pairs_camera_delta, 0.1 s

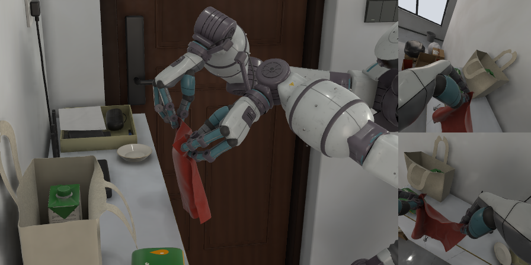R -58 -31 1396, 4 98 21, -96 9 -25, 0, tips 20 50 153, 30 63 155, 4 59 154. L -19 31 1244, -85 46 24, -5 -53 84, 0, tips 20 -48 152, 29 -64 155, 4 -58 153. Camera 1679, 1 -93 -37

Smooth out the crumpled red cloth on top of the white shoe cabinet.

R: position x=+0 y=+0 z=+0 grip=+1 thumb thumb_x=+6 thumb_y=+34 thumb_z=-15 index index_x=-2 index_y=-25 index_z=-12 middle middle_x=+2 middle_y=-10 middle_z=-5 | L: position x=+0 y=+0 z=+0 thumb thumb_x=+5 thumb_y=-31 thumb_z=-14 index index_x=-1 index_y=+22 index_z=-11 middle middle_x=+3 middle_y=+8 middle_z=-5
